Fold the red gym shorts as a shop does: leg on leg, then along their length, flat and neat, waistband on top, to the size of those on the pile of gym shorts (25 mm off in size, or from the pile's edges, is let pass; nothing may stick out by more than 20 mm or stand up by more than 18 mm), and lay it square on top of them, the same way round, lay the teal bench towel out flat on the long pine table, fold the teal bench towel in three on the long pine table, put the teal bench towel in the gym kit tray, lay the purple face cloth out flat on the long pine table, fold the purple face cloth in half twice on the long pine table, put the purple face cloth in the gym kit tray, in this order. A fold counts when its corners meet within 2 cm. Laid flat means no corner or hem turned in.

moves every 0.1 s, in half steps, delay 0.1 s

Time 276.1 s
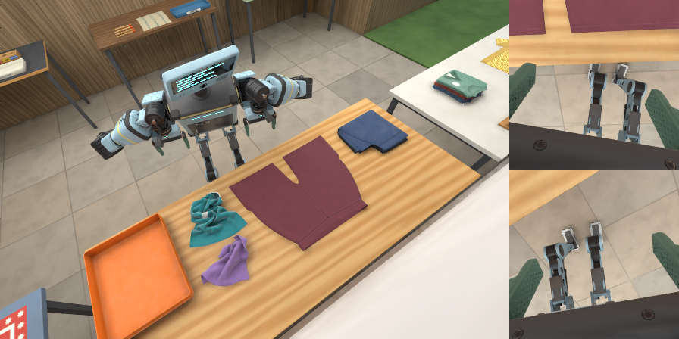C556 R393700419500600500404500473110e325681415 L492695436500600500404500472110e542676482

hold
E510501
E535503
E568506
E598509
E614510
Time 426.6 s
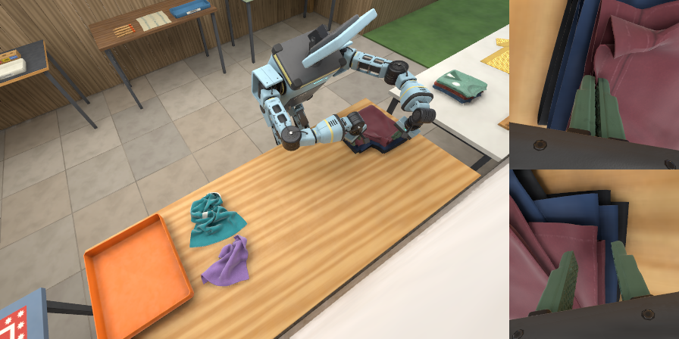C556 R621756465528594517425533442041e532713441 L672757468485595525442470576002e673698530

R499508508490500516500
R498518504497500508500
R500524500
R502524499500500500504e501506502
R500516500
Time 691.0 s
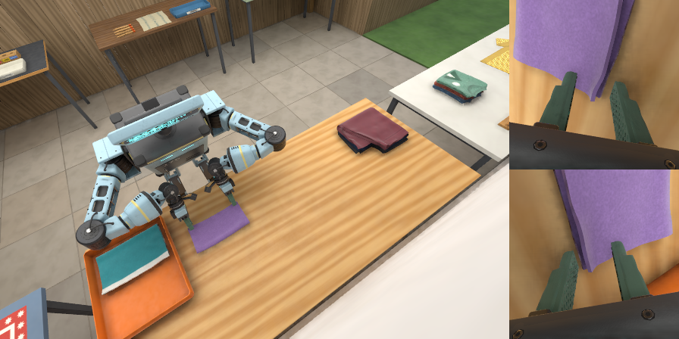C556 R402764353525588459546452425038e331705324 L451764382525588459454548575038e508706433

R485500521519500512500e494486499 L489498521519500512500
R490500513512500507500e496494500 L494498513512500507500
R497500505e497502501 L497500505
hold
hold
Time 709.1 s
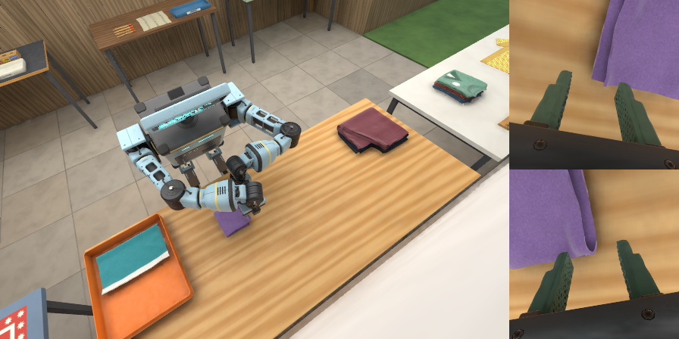C556 R475752362484598507585510552040e406698359 L463751383495599488415490448040e525707438

hold
hold
R489500495501500498494 L488500493501500498494
R475500487502500497486e469494474 L474502484502500497485e478490467
R465500481503500495500 L464500478503500495500
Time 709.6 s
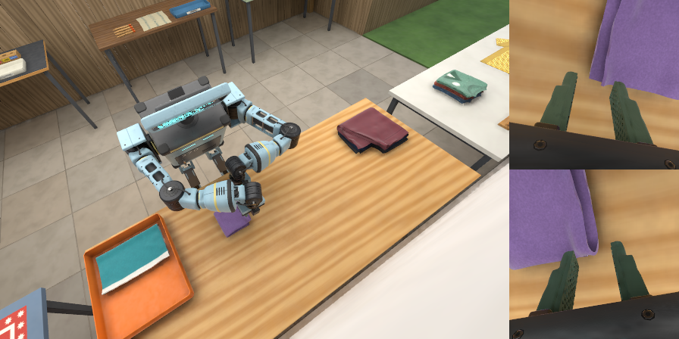C556 R472752361485599508585508552026e403698357 L460752382496599489415491448025e523706435

R464500478503500495490 L462500474504500493491
R463502480504500493500 L462500474504500493500
R460504478504500493493 L460502473503500495493
R459506475504500493500 L457506474503500495500
R459508475505500496500 L457510474503500495500
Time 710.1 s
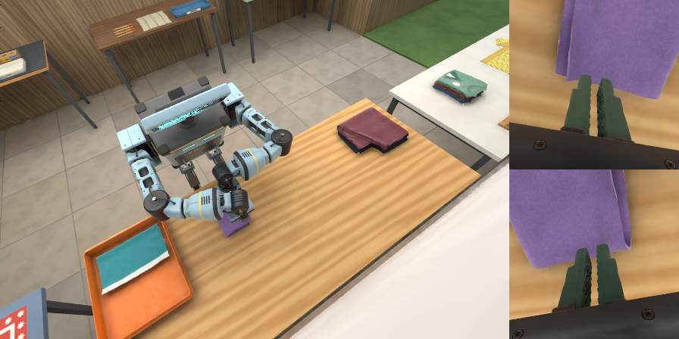C556 R462752355491599511585502552008e389699347 L449752375502600492415498448008e511704423

R453510473e449504476 L456514473502500497500
R451512472501500498492e451500477 L453516469501500498492
R456516475 L457518471
R465522481 L465522476
R479528489 L479528485
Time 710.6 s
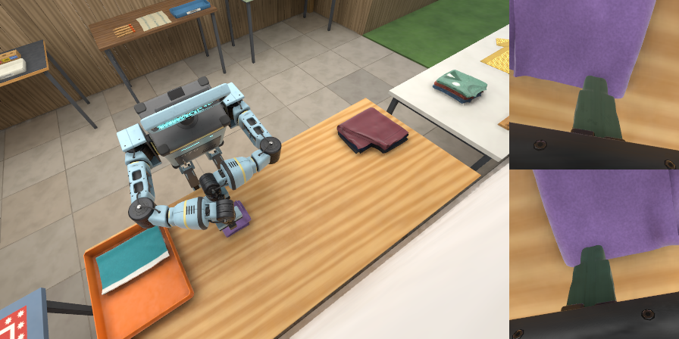C556 R450756348493599512585499552000e377701342 L438757367504600494415500448000e499706415

R489532495 L491532492
R496536500 L497534498e497512501
R496534500 L499534502
R497522501 L499522502
hold
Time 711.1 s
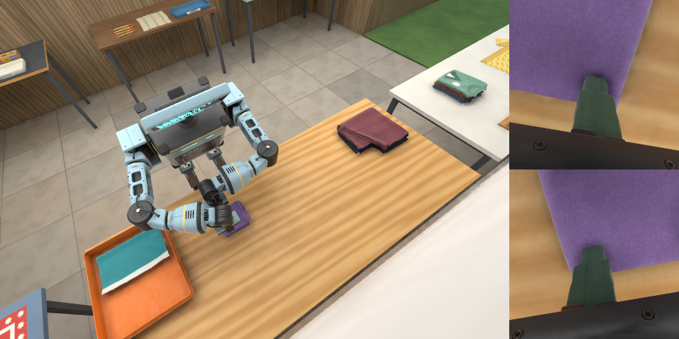C556 R448765348493599513585500552000e375705341 L437765367504600494415500448000e498710414

hold
hold
R498500496 L497502498
R496500495 L495502497
R494502494 L493504496
R493502496 L493504496
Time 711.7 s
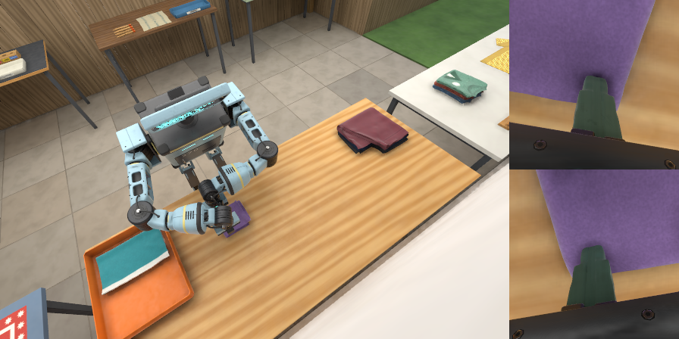C556 R448765347493599512585500552000e375705341 L436765366504600493415500448000e497710414

R493502496 L493502496
R496502495 L493502496
L495502497
R498502499
hold
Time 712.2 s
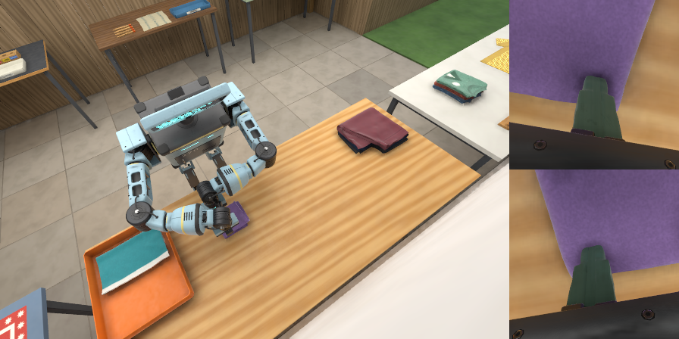C556 R447765346493599513585500552000e374705341 L435765365504600493415500448000e496710413

hold
R500480500 L501480498
R501458498 L502462497499500502514
R499454497 L506458499497500505507
R493466496 L511466502495500511510
